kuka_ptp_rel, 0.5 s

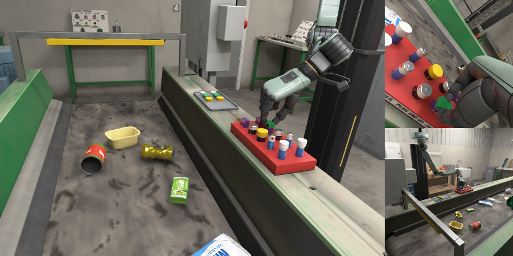R joints -54 21 78 -41 -87 49, 517 374 268, 4 -28 -96, 100 -3 5, 7, tips 19 38 148, 21 74 150, 8 53 76, -13 51 68. Torso joints 827. Base. Camera 997 1055 590, -29 -86 -41, -95 30 5

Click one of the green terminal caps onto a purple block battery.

PTP_REL {A1 0.19, A2 0.79, A3 -1.89, A4 0.23, A5 0.08, A6 -0.08}
GRIP(0.0)
SET_thumb({thumb_x 1.7, thumb_y 2.9, thumb_z -0.4})
SET_index({index_x 0.4, index_y -2.8, index_z -1.3})
SET_middle({middle_x 0.0, middle_y 1.0, middle_z -0.9})
SET_ring({ring_x 0.0, ring_y 1.4, ring_z -1.7})
